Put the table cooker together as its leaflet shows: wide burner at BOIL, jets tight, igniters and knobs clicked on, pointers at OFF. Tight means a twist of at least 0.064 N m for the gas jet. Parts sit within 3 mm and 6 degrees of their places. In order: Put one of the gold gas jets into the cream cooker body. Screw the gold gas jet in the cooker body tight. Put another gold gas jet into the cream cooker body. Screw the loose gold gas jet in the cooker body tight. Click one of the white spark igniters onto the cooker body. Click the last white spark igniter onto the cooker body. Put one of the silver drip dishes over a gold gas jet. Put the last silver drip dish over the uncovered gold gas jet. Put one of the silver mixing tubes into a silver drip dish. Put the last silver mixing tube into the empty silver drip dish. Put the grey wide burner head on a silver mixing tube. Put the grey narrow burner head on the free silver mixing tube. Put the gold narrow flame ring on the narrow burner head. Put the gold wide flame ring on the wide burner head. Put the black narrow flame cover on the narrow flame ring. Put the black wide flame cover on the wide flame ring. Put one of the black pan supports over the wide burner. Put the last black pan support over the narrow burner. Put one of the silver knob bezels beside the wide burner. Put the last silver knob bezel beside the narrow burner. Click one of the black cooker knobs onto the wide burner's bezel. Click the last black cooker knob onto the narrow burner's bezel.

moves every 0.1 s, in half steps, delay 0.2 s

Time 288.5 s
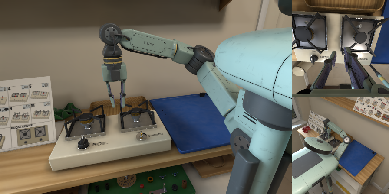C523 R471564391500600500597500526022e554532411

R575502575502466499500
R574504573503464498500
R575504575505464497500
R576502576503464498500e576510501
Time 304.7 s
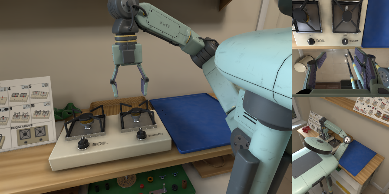C523 R485547371500600500598500519080e558524407

hold
hold
hold
hold
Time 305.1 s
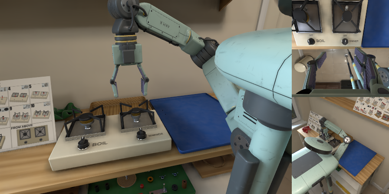C523 R485547371500600500598500519080e558524407

done
